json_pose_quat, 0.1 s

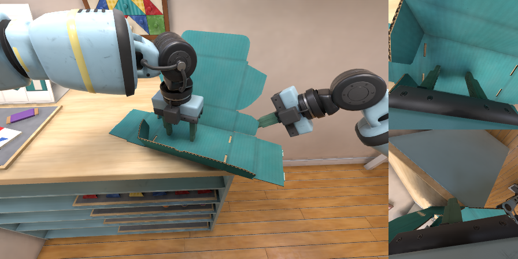R 541 -200 873, 30 63 -72, -61 -45 -65, 0. L 525 19 865, 0 0 -100, -38 -93 0, 60. Base. Head -3 46. Camera 231 -4 1180, 70 -4 -72, -5 -100 0
{"right": {"position": [0.541, -0.200, 0.873], "rotation": [0.375, -0.851, 0.367, -0.014], "gripper": 0.000}, "left": {"position": [0.525, 0.019, 0.865], "rotation": [0.000, 0.982, -0.191, -0.001], "gripper": 0.060}, "base": [0.000, 0.000, 0.000], "head": [-0.051, 0.800]}

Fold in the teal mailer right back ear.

{"right": {"position": [0.522, -0.193, 0.878], "rotation": [0.375, -0.851, 0.368, -0.014]}, "left": {"position": [0.526, 0.019, 0.854], "rotation": [0.002, 0.982, -0.191, -0.003]}}
